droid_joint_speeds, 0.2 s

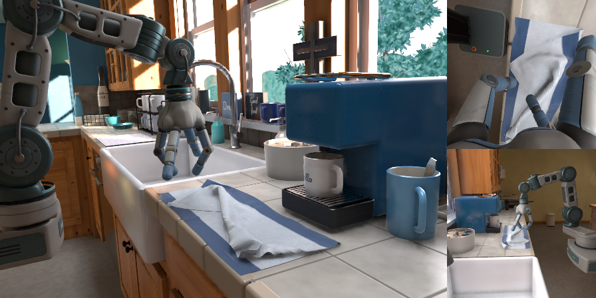R joints 70 -75 5 109 1 66 40, 451 -131 95, 1 -1 -100, 81 -59 1, 34, tips 0 -27 158, 124 0 138, 0 27 158, -124 0 138. Torso joints 587. Camera 174 -940 285, 42 89 -17, 90 -43 -5

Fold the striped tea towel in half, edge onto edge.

[-0.15, -0.17, 0.03, 0.33, -0.11, -0.30, 0.76, 0.79, 0.000, 0.000, 0.000, 0.000, 0.000, 0.000, 0.000, 0.000, 0.000, 0.000, 0.000, 0.000, 0.000]
